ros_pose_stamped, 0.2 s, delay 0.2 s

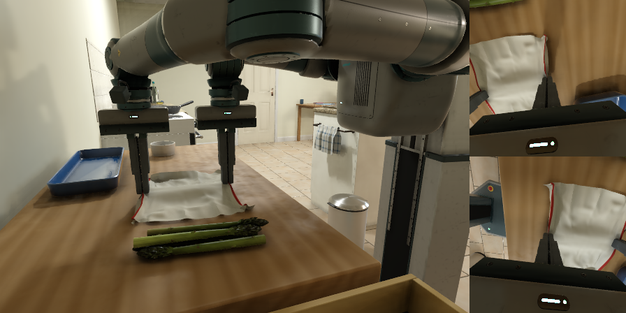R 494 127 30, 0 0 -100, 99 14 0, 2. L 678 165 31, 0 0 -100, 99 12 0, 2. Base. Camera 539 742 235, -10 -96 -24, -99 11 -2
right_pose: {position: {x: 0.4945, y: 0.1272, z: 0.0300}, orientation: {x: 0.657, y: 0.754, z: -0.002, w: 0.000}}
right_gripper: {position: 0.0017}
left_pose: {position: {x: 0.6778, y: 0.1646, z: 0.0311}, orientation: {x: -0.662, y: -0.750, z: 0.000, w: 0.002}}
left_gripper: {position: 0.0017}
base: {forward: 0.0000, left: 0.0000, turn_left: 0.000}

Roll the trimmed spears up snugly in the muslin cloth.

right_pose: {position: {x: 0.4937, y: 0.1268, z: 0.0321}, orientation: {x: 0.657, y: 0.754, z: -0.002, w: 0.000}}
right_gripper: {position: 0.0012}
left_pose: {position: {x: 0.6783, y: 0.1645, z: 0.0326}, orientation: {x: -0.662, y: -0.750, z: 0.000, w: 0.002}}
left_gripper: {position: 0.0000}
